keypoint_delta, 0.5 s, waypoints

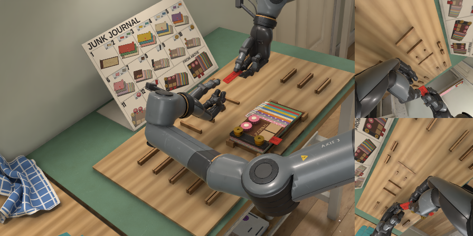R 87 622 997, -65 32 -69, 24 95 21, 0, tips 17 39 123, 24 53 125, 6 53 124, -14 43 56. L 20 639 939, 71 -15 69, -11 -99 -10, 23, tips 16 -27 123, 25 -66 125, 6 -66 124, -13 -40 67. Base. Camera 1581, -9 61 79, 99 14 0

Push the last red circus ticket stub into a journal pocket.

R528499467466512548470511545t501507498i500496498m500497498r500500500 L462475475529515475515539480t500507500i501492500m500492500r500500500 B500500500
